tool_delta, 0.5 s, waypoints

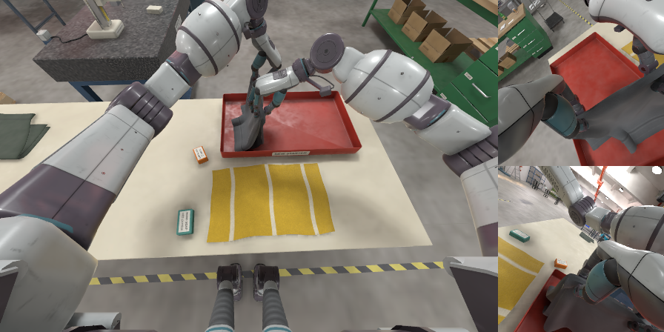R 34 434 447, -30 95 -1, -95 -30 -5, 3, tips 22 40 153, 29 63 155, 11 64 156. L 46 445 625, -30 95 -1, -95 -30 -3, 2, tips 23 -39 154, 30 -61 154, 9 -62 155. Base. Head 0 62. Camera 631, 0 88 47, 100 0 0

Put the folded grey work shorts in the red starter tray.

R501348562476501500497t504541483i499474487m496485492 L498348564477499500498t503459483i498525487m498513493 B500500500 E499500
